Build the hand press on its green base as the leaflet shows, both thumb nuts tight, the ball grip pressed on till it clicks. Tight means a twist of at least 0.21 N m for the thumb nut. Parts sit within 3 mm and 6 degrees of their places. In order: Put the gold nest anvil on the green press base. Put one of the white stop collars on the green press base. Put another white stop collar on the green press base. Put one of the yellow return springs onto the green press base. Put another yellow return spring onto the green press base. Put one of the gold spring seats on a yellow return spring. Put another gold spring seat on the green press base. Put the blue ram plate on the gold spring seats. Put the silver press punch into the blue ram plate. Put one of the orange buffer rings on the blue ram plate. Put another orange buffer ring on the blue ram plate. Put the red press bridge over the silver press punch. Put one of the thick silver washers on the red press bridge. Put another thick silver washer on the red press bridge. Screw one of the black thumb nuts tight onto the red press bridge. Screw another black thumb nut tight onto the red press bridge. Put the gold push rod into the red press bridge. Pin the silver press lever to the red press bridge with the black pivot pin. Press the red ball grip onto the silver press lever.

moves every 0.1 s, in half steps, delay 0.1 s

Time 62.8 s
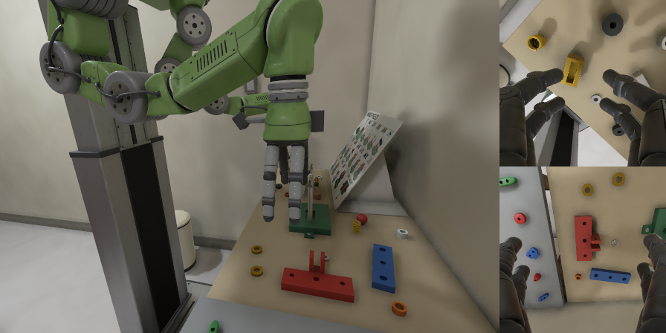C517 R514540342499600499531501595126t518426647i518574647m482574647r482426647e446497372 L543567497499600499548500412042t518529647i518471646m482471647r482529646e469502477

L491524509500524500500
hold
hold
Le497488499
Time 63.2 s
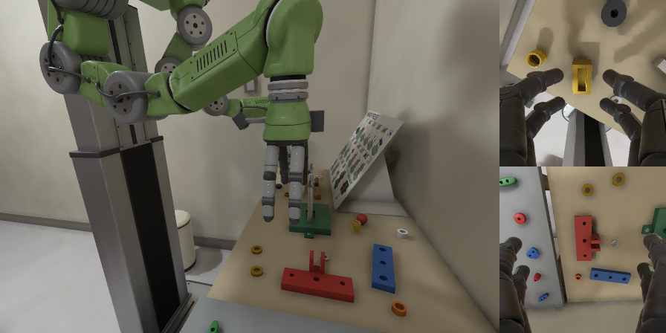C517 R514540342499600499531501595126t518426647i518574647m482574647r482426647e446497372 L541572500499600499528500404042t518529647i518471646m482471647r482529646e468503477

hold
hold
L498520501
L501538502
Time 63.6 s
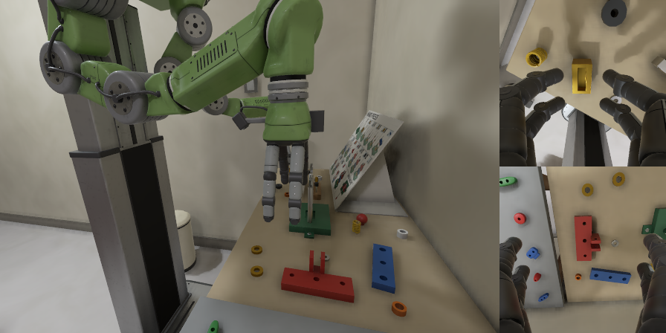C517 R514540342499600499531501595126t518426647i518574647m482574647r482426647e446497372 L541572500499600500529500404042t518529647i518471646m482471647r482529646e468502477

L499538503
L498524501t500497500i500502500m500503500r500498500
L497514499t500491500i500508500m500508500r500492500
L497508499t500488500i500511500m500512500r500489500
